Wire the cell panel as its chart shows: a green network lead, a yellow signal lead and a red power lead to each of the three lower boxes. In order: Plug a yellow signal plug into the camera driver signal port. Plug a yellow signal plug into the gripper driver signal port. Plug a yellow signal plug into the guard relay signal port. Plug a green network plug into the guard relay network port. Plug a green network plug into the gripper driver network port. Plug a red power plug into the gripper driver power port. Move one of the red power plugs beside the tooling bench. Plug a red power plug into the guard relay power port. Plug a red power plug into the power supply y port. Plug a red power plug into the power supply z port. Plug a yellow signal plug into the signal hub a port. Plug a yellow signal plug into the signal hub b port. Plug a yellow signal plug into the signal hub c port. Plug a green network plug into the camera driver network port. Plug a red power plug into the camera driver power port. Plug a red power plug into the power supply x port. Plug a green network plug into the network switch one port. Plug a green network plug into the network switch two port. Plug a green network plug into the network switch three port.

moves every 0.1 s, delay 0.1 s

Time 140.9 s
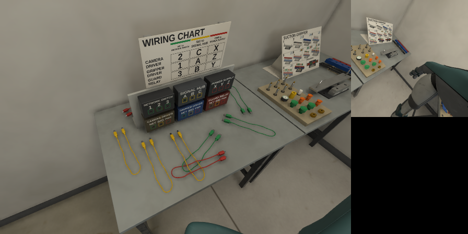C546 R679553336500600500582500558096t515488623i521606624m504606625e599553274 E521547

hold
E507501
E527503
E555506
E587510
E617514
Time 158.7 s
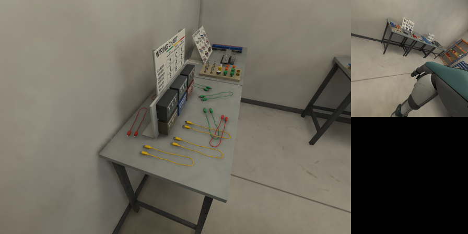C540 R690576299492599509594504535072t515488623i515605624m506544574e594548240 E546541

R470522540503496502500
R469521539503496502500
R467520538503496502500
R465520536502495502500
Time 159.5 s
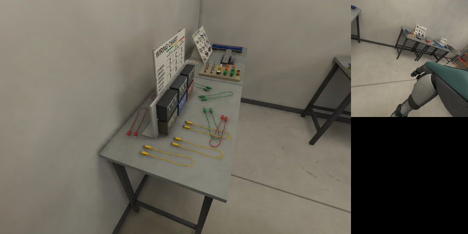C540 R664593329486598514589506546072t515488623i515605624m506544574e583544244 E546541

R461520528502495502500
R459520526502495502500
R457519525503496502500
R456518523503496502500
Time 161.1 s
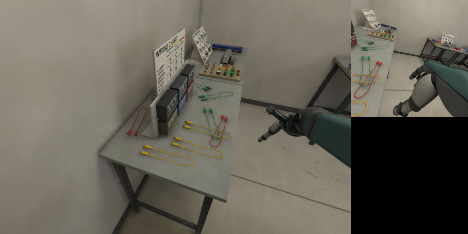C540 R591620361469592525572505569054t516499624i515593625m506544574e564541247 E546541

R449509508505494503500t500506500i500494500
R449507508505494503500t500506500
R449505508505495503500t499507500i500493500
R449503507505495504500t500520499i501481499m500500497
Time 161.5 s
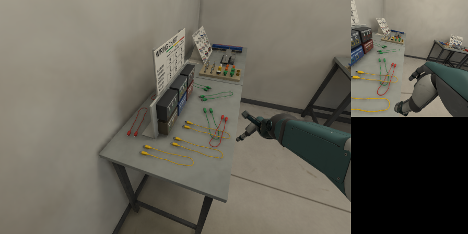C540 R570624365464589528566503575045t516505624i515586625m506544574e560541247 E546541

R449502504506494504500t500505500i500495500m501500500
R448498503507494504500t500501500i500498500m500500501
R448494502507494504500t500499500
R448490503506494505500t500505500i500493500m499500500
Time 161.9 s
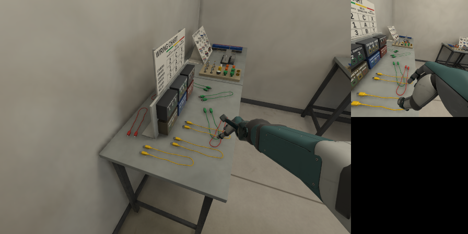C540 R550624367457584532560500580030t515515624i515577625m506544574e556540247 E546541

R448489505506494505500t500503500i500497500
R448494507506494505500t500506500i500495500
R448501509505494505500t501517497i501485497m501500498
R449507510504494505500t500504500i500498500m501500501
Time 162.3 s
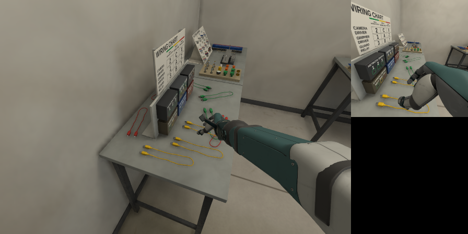C540 R529621369449578535553496585025t515519624i516573625m506544574e552541248 E546541

R450512510503495505500t500505499i500495499m501500500
R452517511502495505500t501512497i502487497m500500498
R455521512501495504500t500502500i500497500m499500500
R457524514501496504500t501510498i501492498m500500499
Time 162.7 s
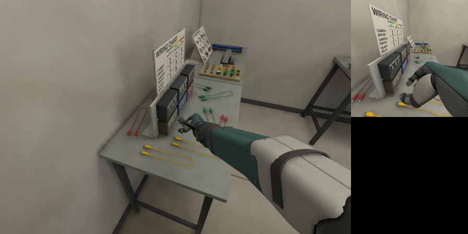C540 R508625374441573534546496589008t516530623i516562624m507544573e546545256 E546541

R459527515501496504500t499491503i498511503m500500502
R460531515500496503500
R460533514500496503500
R462533512500497503500t500496500
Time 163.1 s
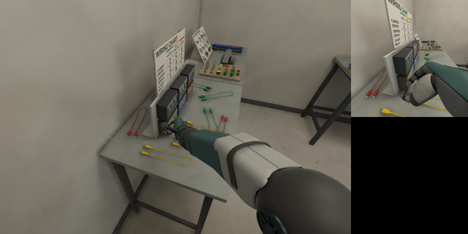C540 R490636380436570530540498591011t515529624i516566625m506543574e539553267 E546541

R465532510500497503500
R468529509501497502500
R471526509501497502500
R477520507
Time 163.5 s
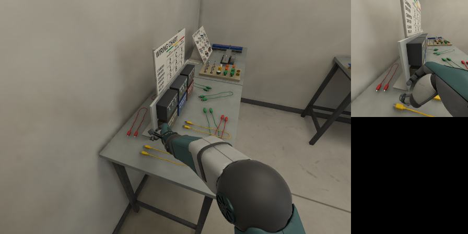C540 R475649384432568527536499593016t515525624i515568626m506544574e531564277 E546541

R485513505500499502500
R493506502
R498502500
hold
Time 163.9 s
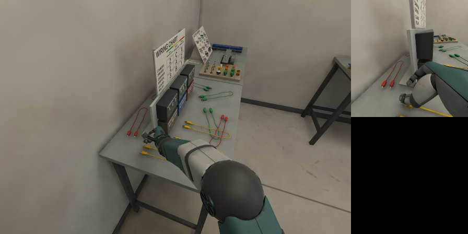C540 R468655386430567525534500594016t515525624i515568626m506544574e527570281 E546541

hold
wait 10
R500503500
R500507500
R499513501
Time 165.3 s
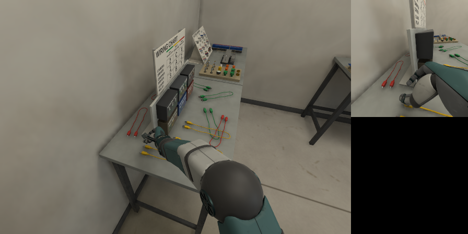C540 R468656386430567525534500594016t515525624i515568626m506544574e526570281 E546541

R499518501
R499522501
R499525501
R499524501
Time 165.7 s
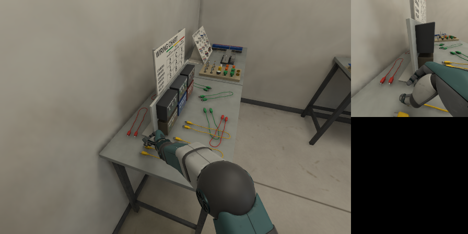C540 R467663387430567525534500594016t515525624i515568626m506544574e525575284 E546541

R499521501500500499500
R499516501
R499510501
R500505500500500500500
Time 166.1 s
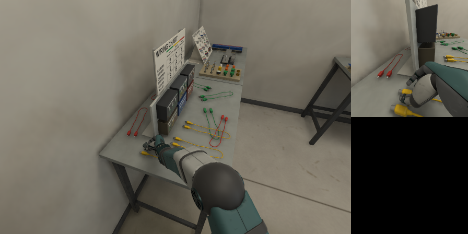C540 R467672387430567525534500594016t515525624i515568626m506544574e524580286 E546541

hold
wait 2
R501500500
R502501499
R502502499
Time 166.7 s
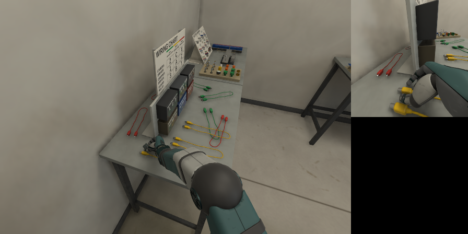C540 R467673387430567525534500594016t515525624i515568626m506544574e523581287 E546541

R502502499
R502503499
hold
R500502500
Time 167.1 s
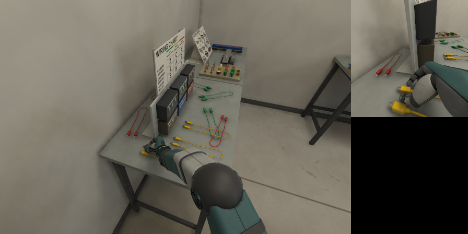C540 R467674387430567525534500594016t515525624i515568626m506544574e524581287 E546541

R500502500
R501502500
R501502499
R501503499
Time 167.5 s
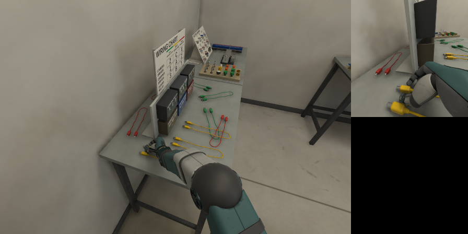C540 R468675387430567525534500594016t515525624i515568626m506544574e524582287 E546541

R500503500
R500500500500500500500i500500499
hold
Rt499500501
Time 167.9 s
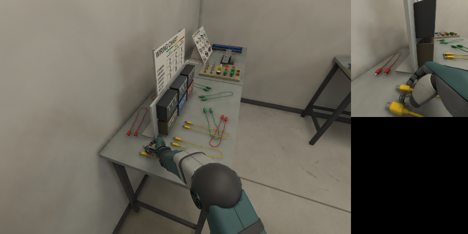C540 R468675387430567525534500594016t516525624i516568626m506544574e523582288 E546541

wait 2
R500500500
Rt499507500i500497501
R500500500
Rt499507499i499496500
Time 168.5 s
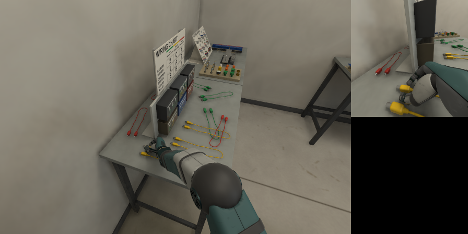C540 R468675387430567525534500594015t516526625i516568625m506544574e523582287 E546541

R500500500t499507499i500494499
Ri500494500
Rt500504500
Rt500506498i501494498
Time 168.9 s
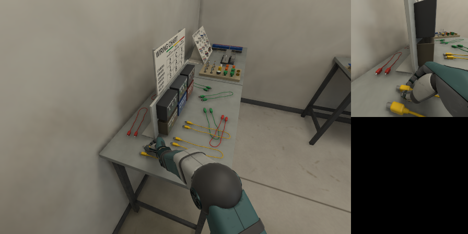C540 R467675387430567525534500594004t515534625i515563626m506544574e523582287 E546541

Rt502520492i504481492m500500497
Rt502522491i504478491
R500499500t501516494i502484494m500500497
Rm500500497
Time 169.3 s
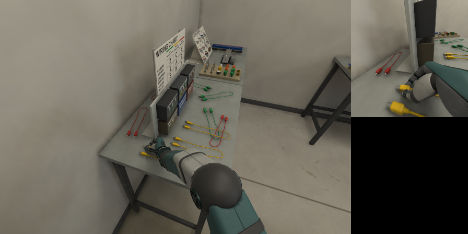C540 R468675387430567525534500594001t516536624i517561625m506544572e523582287 E546541

Rm500500497
Rt502516494m500500497
hold
Rm500500497
hold
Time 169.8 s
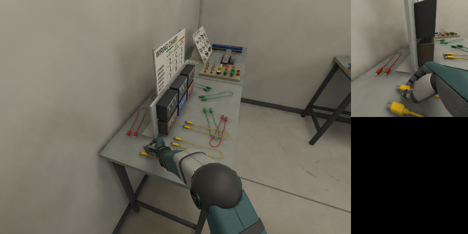C540 R467675387430567525534500594002t516536624i515561625m507544567e523582287 E546541

hold
R500496499m500500497
R501491499
R502485499
R504480499
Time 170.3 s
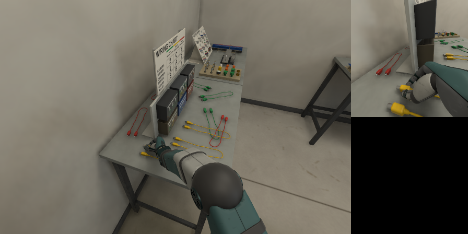C540 R468674386430567525534500594002t516536624i515561625m507544564e524581287 E546541

R509479498501501499500
R515480496
R521484498503502499500
R524487501504502499500
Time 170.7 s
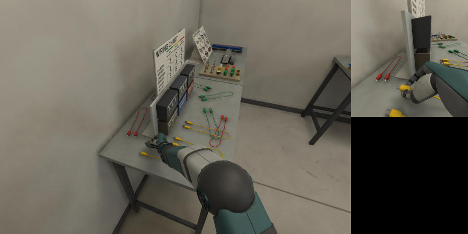C540 R471666386431567526535499594002t516536624i515561625m507544563e526574284 E546541

R525491502505502499500
R526493502506502499500
R528495502506502498500
R528497502506502498500
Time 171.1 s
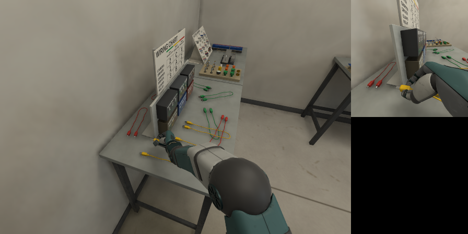C540 R482661387433566533537491592002t516536624i515561625m507544563e531570283 E546541

R526499502505502498500
R523501501504502499500
R518502501503502499500
R512502501503501499500
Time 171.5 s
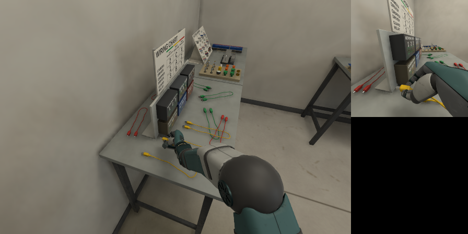C540 R492661387436565540540484590002t516536624i515561625m507544563e535569283 E546541

R506502500
hold
hold
hold
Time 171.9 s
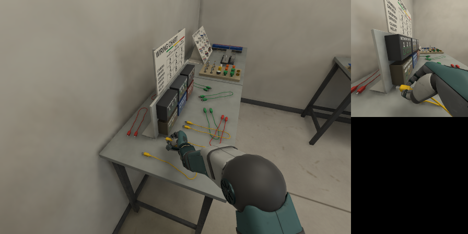C540 R496661388437565543541481589002t516536624i515561625m507544563e536569283 E546541

B504500500
B515500500
B530500500
B544500500
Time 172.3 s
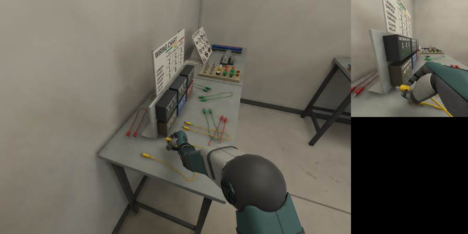C540 R496661388437565543541481589002t516536624i515561625m507544563e536569283 E546541

B554500500
B558500500
B556500499
B549500499
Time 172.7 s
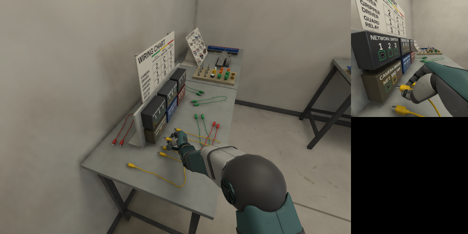C540 R496661388437565543541481589002t516536624i515561625m507544563e534569281 E546541

B538500500
B522500500
hold
hold
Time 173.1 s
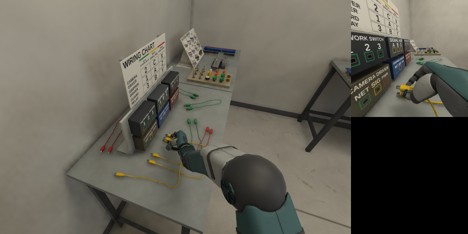C540 R495661387437565542541481589002t516536624i515561625m507544563e535569283 E546541

hold
hold
hold
R499500500
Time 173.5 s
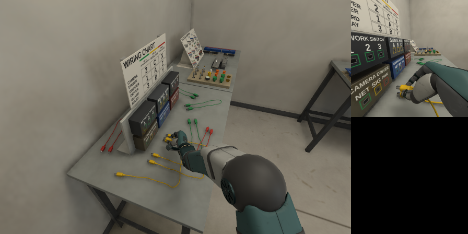C540 R496661388437565543541481589002t516536624i515561625m507544563e536569283 E546541

R497501501499500500500
R495503503498500501500
R492504504496500502500
R489505505495500502500
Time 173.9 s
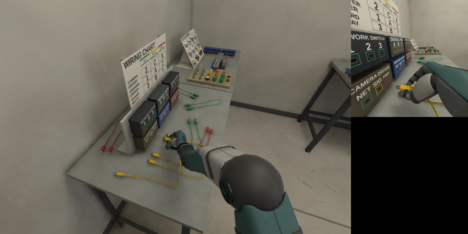C540 R494662389436565541541483590002t516536624i515561625m507544563e536570284 E546541

R487506506494500502500
R485507507494500502500
R484506508494500502500
R484505508494500502500
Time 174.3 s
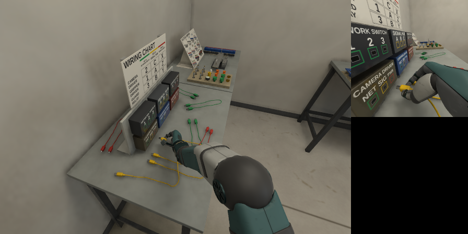C540 R488665391434566536541492591002t516536624i515561625m507544563e533573285 E546541

R485504507494500502500
R487503504495500502500
R490501502
R493499502498500501500
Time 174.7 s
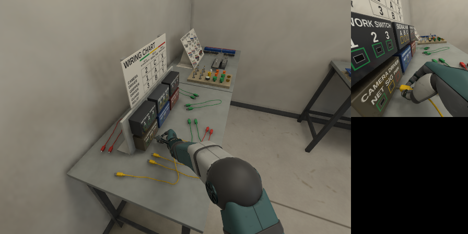C540 R482667393433567531542500591002t516536624i515561625m507544563e531576287 E546541

hold
hold
hold
hold
R499499500
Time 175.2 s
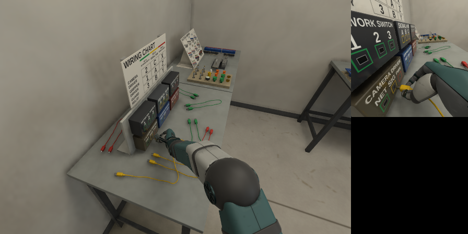C540 R481666394432567530542502591002t516536624i515561625m507544563e530577287 E546541

R498498501499500501500
R497498501
R497499502499500501500
R497500502499500500500
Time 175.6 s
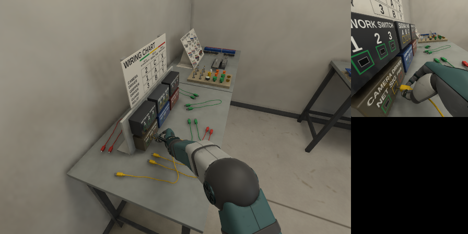C540 R480666394432567529542503591002t516536624i515561625m507544563e530577287 E546541

R498500502499500500500
R498500501
R498499501
R498499501499500500500
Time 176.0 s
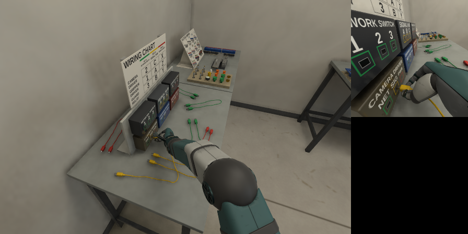C540 R479666395432567529542504591002t516536624i515561625m507544563e529578287 E546541

R498500501
R497500501
R497499501
R498499501500500501500t503519493i503481492m500501500
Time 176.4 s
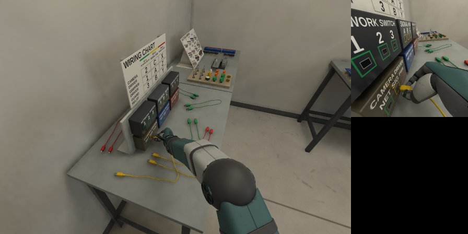C540 R478666395432567528542505591002t515536624i515561625m507544563e529579288 E546541

R497499501t504523491i504477490
R497500501499500500500t505526488i505474488
R496500501499500500500t505530485i506471485
R496500502t506533483i507468483
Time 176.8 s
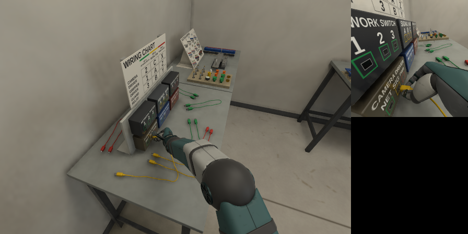C540 R477666396432568527542506590001t515536624i516560625m507545563e529579288 E546541

R500500500t506534482i507466481
hold
hold
hold
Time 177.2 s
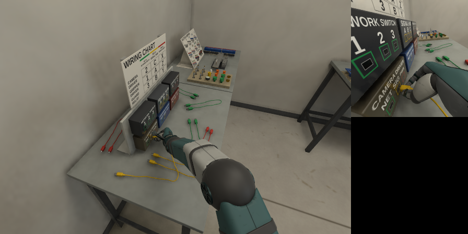C540 R477666395431567527542506590001t515537623i516560625m507545563e529579288 E546541

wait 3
R498500500
R498499500499500500500
R497499500
R497500501499500501500
R496500501
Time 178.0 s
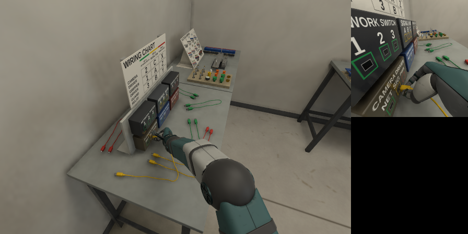C540 R477666395432568527542507590001t515537623i516561625m507545563e528579288 E546541

R496500501
R495500501
R495500502
R494500502
